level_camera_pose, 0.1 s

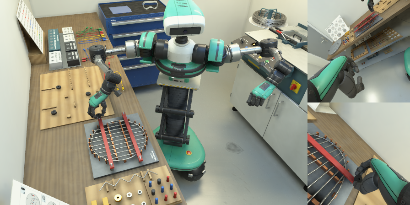R -276 892 999, 0 100 -1, -87 0 -49, 19, tips 15 30 124, 23 62 125, 7 67 125, -10 43 56, -22 42 51. L 516 802 987, -1 100 -1, 86 1 50, 5, tips 18 -32 106, 18 -61 108, 6 -44 74, -10 -41 66, -22 -39 59. Base. Camera 965, 1 63 78, 100 -1 0
R431723500500600499413500451019t500500500i500500500m500500500r500500500l500500500 L629700497499600499586501550005t500500500i500500500m500500500r500500500l500500500 B500500500

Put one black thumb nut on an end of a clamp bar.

R431724500500600499413500451004t500512497i500498500m500491497 L629701497499600499586501550006t500501500i500501500l500500499
